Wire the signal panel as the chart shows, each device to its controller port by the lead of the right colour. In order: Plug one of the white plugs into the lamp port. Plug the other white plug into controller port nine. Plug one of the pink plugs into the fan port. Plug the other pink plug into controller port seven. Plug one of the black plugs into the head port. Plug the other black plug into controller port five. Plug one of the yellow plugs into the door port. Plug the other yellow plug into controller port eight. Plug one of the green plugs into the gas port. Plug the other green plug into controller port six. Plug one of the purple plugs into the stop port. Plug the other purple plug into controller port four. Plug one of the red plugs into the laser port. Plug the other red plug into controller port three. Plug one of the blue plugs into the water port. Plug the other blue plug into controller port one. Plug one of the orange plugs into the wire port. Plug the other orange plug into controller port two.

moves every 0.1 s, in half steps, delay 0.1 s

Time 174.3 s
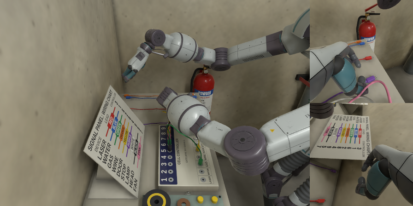C534 R462628495446583512465491407008t524538633i526579636m509554593e593627551 L542679489549587503501503400015t524468633i526418635m509446593e567621365

L491508483498490480500t500503499i500503499m500500499
L493512484500488481500t501497498i502508497m500500497
L492514486499488483500t500501500i500501500m499500500
L495510490499492490500t500498501i500498501m500500501e501504494
Lt500499500i500501500
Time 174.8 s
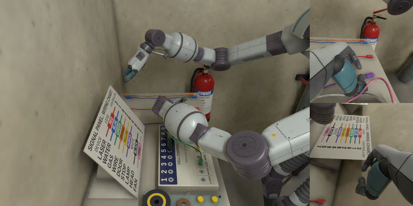C534 R462628495446583512465491407008t524538633i526579636m509554593e593627551 L540682485563577508512500401008t525464633i527424634m508446592e569625364

Lt500494497i501508497m500500497
Lt500499500i500499500m500500501
Li499495502m500500501
hold
hold
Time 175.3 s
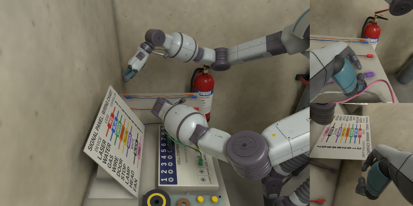C534 R462628496446583512465491407008t524538633i526579636m509554593e593627551 L540682485563577508512500401006t525461632i527424634m509446592e568624363

L511502502
L523502504502498501500
L528506503502496501500
L528508503
L524514503500498500500
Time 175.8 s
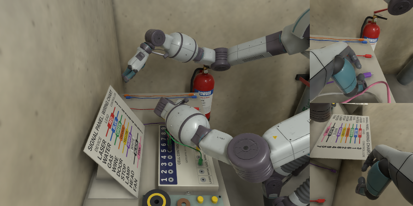C534 R462628496446583512465491407008t524538633i526579636m509554593e593627551 L543682486563577509513500401008t524462633i526422635m509446593e569625361

L519518504500498500500
L514518504
L511520502
L504520500
L502518501
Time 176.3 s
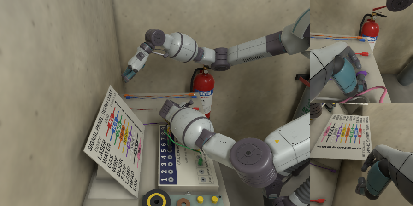C534 R462628496446583512465491407008t524538633i526579636m509554593e593627551 L548687486563577509515500401008t524462633i526422635m509446593e572629360

L500512500
Le497494498
hold
Lt499500501
hold
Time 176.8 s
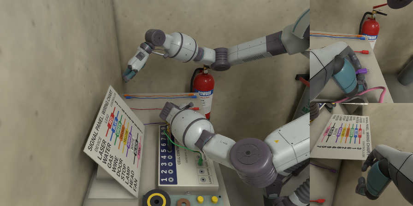C534 R462628495446583512465491407008t524538633i526579636m509554593e593627551 L548689486563577510515500401008t525462633i526422635m509446593e571629360

hold
hold
L500500500500498500500t499499500i500501500
Lt499496500i500505500
L500500500500498500500t500495500i501505500
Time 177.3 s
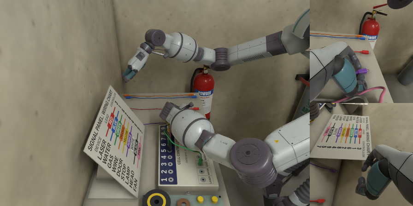C534 R462628495446583512465491407008t524538633i526579636m509554593e593627551 L548689486562577510515500401007t525462633i526422635m509446593e571628360

Lt500496500i501505500
Lt500502500
Lt500498498i500504498m500500499
L500498500t500493497i501507496m500500496
L498490499500496500500t501491497i502508496
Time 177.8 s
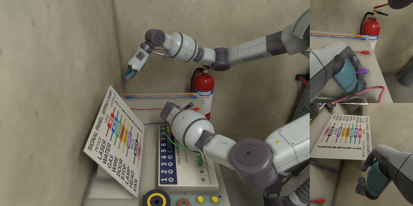C534 R462628495446583512465491407008t524538633i526579636m509554593e593627551 L548689486562578510516500401002t524459633i527427636m509446592e571628360

L497484498500494500500t501495498i501505498m500500496
L498484499500492500500t501497499i501504498m500500496
L502490501500492500500m500500496
L503502502m500500496
L504514500m500500496
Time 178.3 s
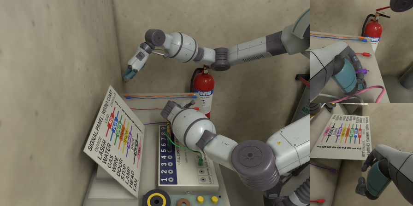C534 R462628495446583512465491407008t524538633i526579636m509554593e593627551 L548686487562578513521500402001t524458633i528428635m509446586e572627357

L504518500
L500516500m500500496
L500510500
hold
Lt500496499i500505498m500499499
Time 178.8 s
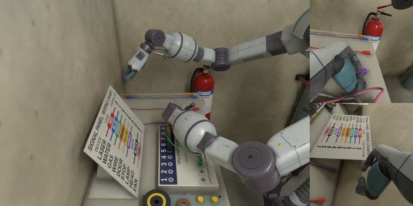C534 R462628495446583512465491407008t524538633i526579636m509554593e593627551 L548689487562577514522500402001t525458633i528428635m509445580e572629357

Lt500495498i500506497
L500502500t500493498i501507497
L500502500502498501500t501492497i502508496
L500500500t501491497i502509496
L498500499500498500500t501491496
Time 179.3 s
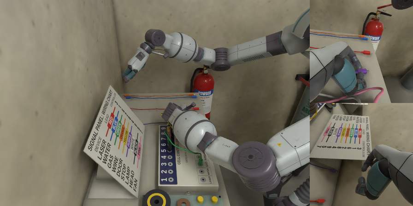C534 R462628495446583512465491407008t524538633i526579636m509554593e593627551 L549689487561578514522500403001t525457632i527428635m509445579e573629356

Li501510495
Lt501494498i501507497
Lt500496499i500505498
L501498498t500495498
L504480498500500504500t500494498i501507497
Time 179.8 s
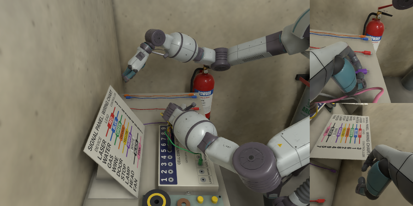C534 R462628495446583512465491407008t524538633i526579636m509554593e593627551 L548689487561578514523500403001t524457633i527428636m509445579e573629356

L508456495499500509500t501494498
L510434495496500514500e482450468
R503502499 L515428490496502519500t501493497i501508496e479438464
R508514495503496502500 L515424490496504523500t502492497i502509496
R512528491504494505500 L515426490496506523500t502490496i502510495
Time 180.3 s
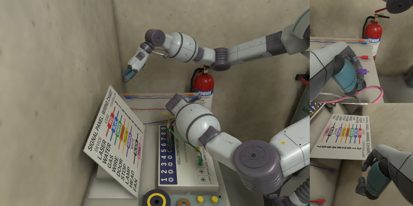C534 R462629495446583512465491407008t524538633i526579636m509554593e593627551 L550676485552585512522501402000t524457633i527428636m509445579e569617348

R520544486507492509500 L518426490495510525500t502489495i502512494
R526554483507488511500 L518422490494514526500t502487494i502513493
R530560481507486511500 L518424490495518527500t502486493i503514492e479434488
R530560481506486513500 L518428490497520528500t502486494e483436490
R527558481506488513500 L520438491497522528500e486444492
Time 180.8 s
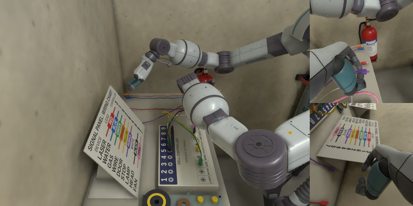C534 R467639492439578512474494404008t524538633i526579636m509554593e600634553 L554659482533594505513500401000t524457633i527428636m509445579e565604344

R525554482505488510500 L520444491497524528500
R524552484505488510500 L518456490500526528500
R523548486505488510500 L515462490501526526500
R523546486504490509500 L517468491503526525500t502488495i502513493
R521542485504490509500 L516472493503526525500t502492497i501509496
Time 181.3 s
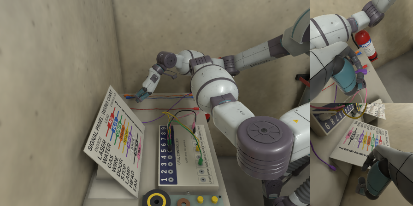C534 R474654487430571508486498401008t524538633i526579636m509554593e611642556 L557644479505600500489500401000t524457633i528428636m509445579e563592342

R520542486504490509500 L517478491503526525500t502494497i501507496
R522544487504490509500 L516482493504526524500
R525552485503488511500 L513490494506522517500t501494497
R527560481504486512500 L509496496504516512500e501492491
R519540488 L504498498501508505500e500492496
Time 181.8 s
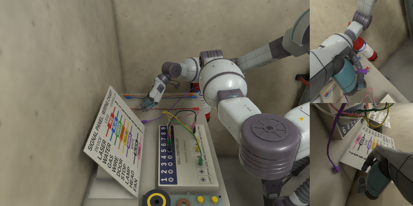C534 R479664483424565504494500400008t524538633i526579636m509554593e617646557 L560640478486599505469500405001t524457633i527428636m509445579e563590339

R508514495500496504500
hold
R500506500500500500500 L500504500500500500500
hold
hold
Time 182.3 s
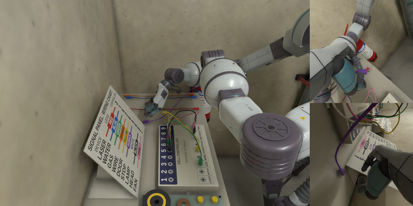C534 R481670482421561501499500400008t524538633i526579636m509554593e621648557 L561640478484599506466500406001t524457633i527428636m509445579e563589339

hold
hold
R501498498
hold
hold
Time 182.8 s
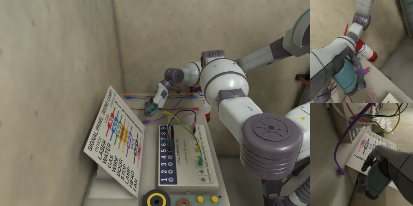C534 R481669481421561501499500400008t524538633i526579636m509554593e620648557 L561640478484598506466500406001t524457633i527428636m509445579e563589339

R502500501
hold
hold
R500524500500496504500
R502546501500490507500
R503558502499490506500 L500500500
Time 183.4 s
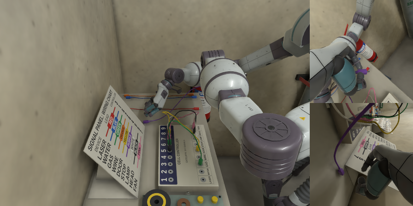C534 R481670481420560501499500400008t524538633i526579636m509554593e621649557 L561640478484598506466500406001t524457633i527428636m509445579e563589339

R500550504500494504500
R502546501
R500540500
R501532498499500502500
R500528500
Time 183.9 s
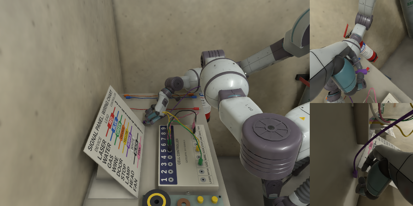C534 R482683482418558496505500400008t524538633i526579636m509554593e624652556 L561640478484598506466500406001t524457633i527428636m509445579e563589339

R502522501500500500500
R500516500
R500510500
hold
hold
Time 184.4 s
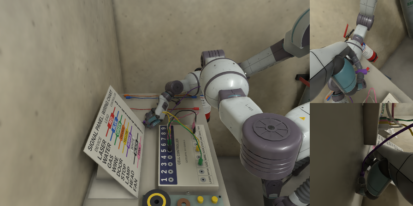C534 R482688482418557496505500400008t524538633i526579635m509554593e625653555 L561640478484598506466500406001t524457633i527428636m509445579e563589339

hold
R500502500t500502500i501496500
R500504500500498500500t500504500i501495500
Ri501495500
Rt500503500i501495500
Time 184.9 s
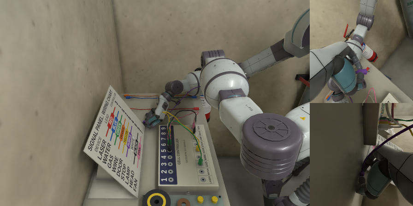C534 R482688481418557496505500400006t524539633i526577636m509554593e625653555 L561640477484598506466500406001t524457633i527428636m509445579e563589339

Rt500503500i501494500
hold
Rt500500499i500498498
R499502502t501505497i501494496m500500497 Lt501492497i501508496
R502482501502500497500t501511494i502489493m500499496 Lt501491497i501509496
